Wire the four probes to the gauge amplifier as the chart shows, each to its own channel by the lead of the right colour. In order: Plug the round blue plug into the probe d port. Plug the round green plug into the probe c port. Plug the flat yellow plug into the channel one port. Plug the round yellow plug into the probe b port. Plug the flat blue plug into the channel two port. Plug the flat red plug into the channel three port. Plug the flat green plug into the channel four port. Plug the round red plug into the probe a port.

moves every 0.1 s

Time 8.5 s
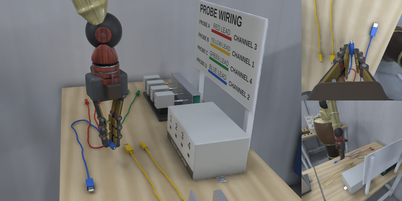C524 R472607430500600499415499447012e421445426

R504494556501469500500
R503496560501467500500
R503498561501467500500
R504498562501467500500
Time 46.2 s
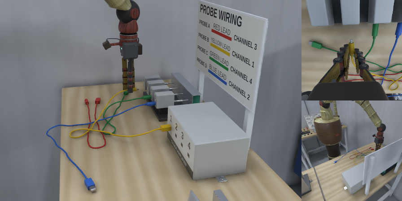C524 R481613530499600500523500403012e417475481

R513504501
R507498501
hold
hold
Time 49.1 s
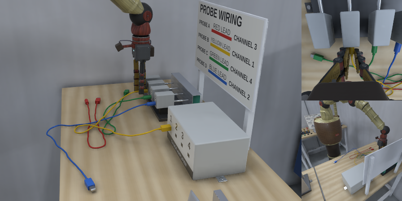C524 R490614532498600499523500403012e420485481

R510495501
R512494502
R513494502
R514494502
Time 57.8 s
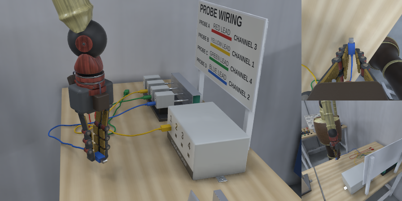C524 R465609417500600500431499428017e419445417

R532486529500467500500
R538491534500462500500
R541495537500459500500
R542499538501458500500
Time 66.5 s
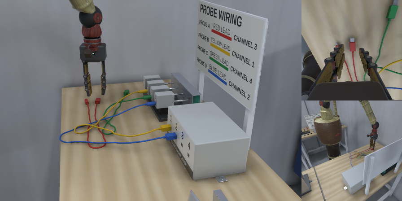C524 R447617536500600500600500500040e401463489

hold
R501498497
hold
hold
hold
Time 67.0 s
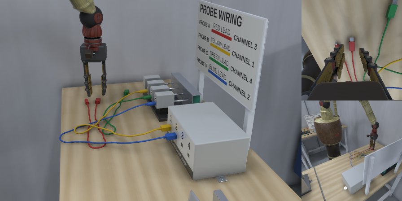C524 R447617535500600500600500500040e402463489

R499504496500500500491
R499510494
R499515494
R500515497
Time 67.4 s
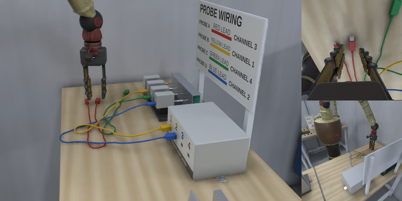C524 R447621534500600500600500500040e403466489

R499512498
R500507499501500500489
R499505499
R499504498
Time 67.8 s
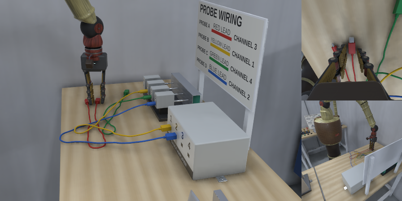C524 R447626534500600500600500499028e404470490

R500502499
hold
R500500499500500500490
R500500499500500500490
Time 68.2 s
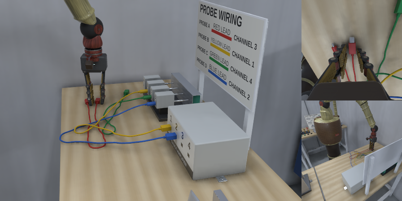C524 R447626534500600500600500499025e404471490

R499500499500500500475
R498500498
hold
hold
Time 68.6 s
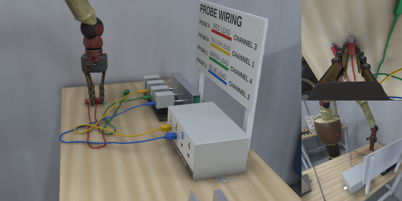C524 R447626534500600500600500499018e404471490

hold
hold
hold
hold
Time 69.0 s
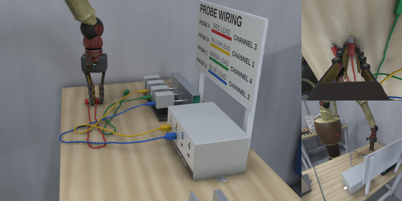C524 R447626534500600500600500499017e404471490

hold
hold
R499490497
R500480496
R503468494500501500500
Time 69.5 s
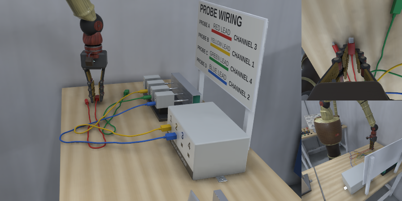C524 R447621533500600500600500499017e403468489

R503464489500503500500
R507466483500505500500
R511473476500508501500
R515481468499511501500
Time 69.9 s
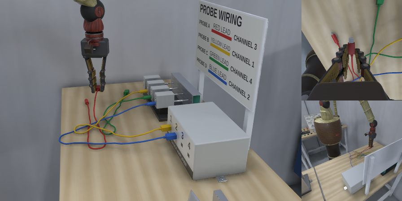C524 R451609526500600501600500490017e403456483

R519485461499515500500
R523490453500518500500
R525494446500520500500
R527497442499522500500
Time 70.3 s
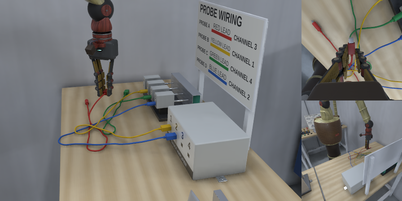C524 R461606505500600501593501464017e409451472

R528498441499523500500
R528498442499523500500
R528499442499522499500
R528499441499522499500
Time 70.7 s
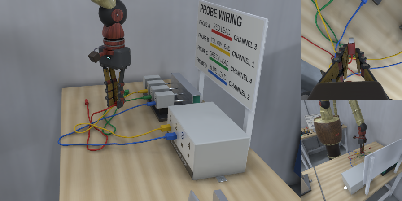C524 R471606484500600500579501439017e416450458

R527499441500522500500
R528498441500523500500
R528498441499523499500
R529498442499523499500
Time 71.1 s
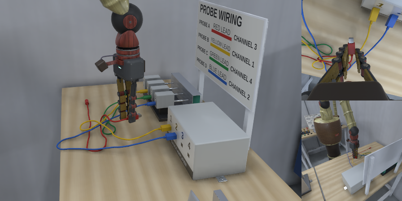C524 R484606456500600501551501414017e423451442

R528499443499522500500
R527500446499519500500
R525502452499516499500
R523506463499511499500
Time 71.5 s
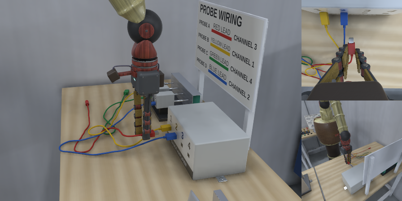C524 R496607435500600501527501404017e428455429

R521509475499506499500
R519514490
R520515501499501499500
R517510505
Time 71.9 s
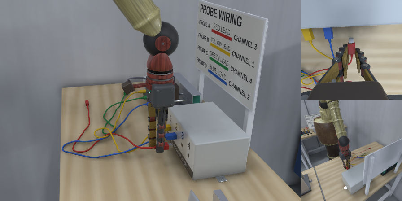C524 R504614431499600500523500403017e433465425

R513503504
R506498502
hold
hold
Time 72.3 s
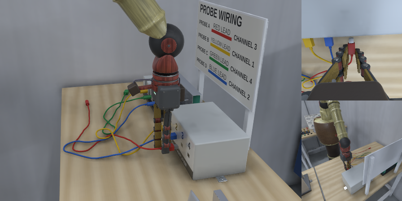C524 R507614431500600500523500403017e434468426

hold
hold
hold
R499498501
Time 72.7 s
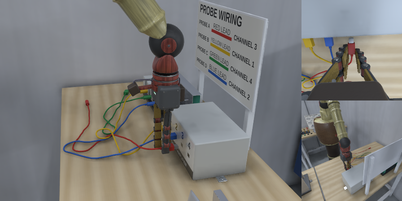C524 R507615431500600500523500403017e434468426

R498498502
hold
hold
hold
R500498501
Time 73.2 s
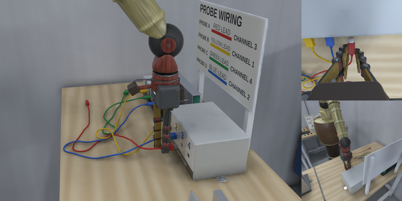C524 R507615432500600500523500403017e434468426

R502497501
R503497502
R504497502
R505497502
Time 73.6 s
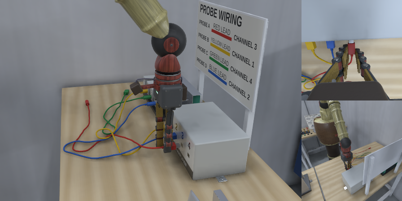C524 R509614433500600500523500403017e435469426

R505497501
R504498501
R503499501
R504498502
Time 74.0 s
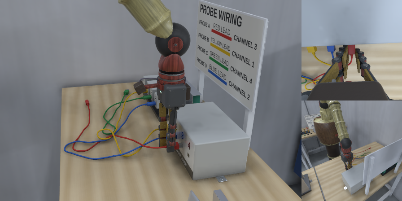C524 R511614433500600500523500403017e436471426

R506497502
R507497502
R507497502
R507497503
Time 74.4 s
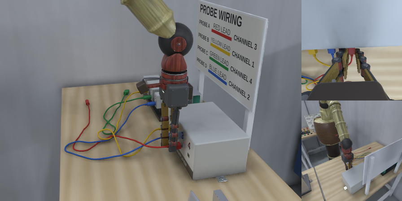C524 R512614433499600500523500403017e436472427

R509496503
R510496503
R510496503
R509496503
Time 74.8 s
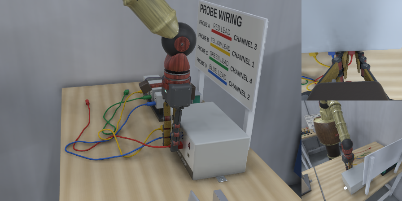C524 R513614433498600499523500403017e437474427

R511495503
R512495503
R514495504
R499497500501500498500
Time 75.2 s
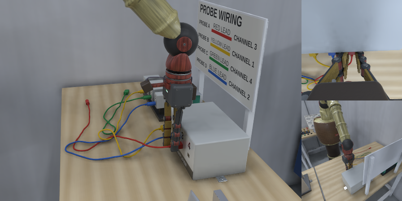C524 R514614433496600499523500403017e438476427

R499497500
hold
hold
hold
hold
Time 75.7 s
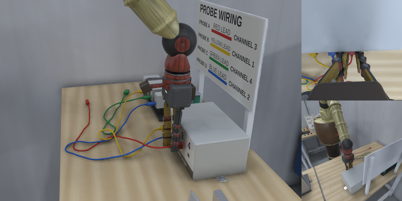C524 R513614433498600500523500403017e437474427

R498495500500500497500
R497495500
hold
R497495500
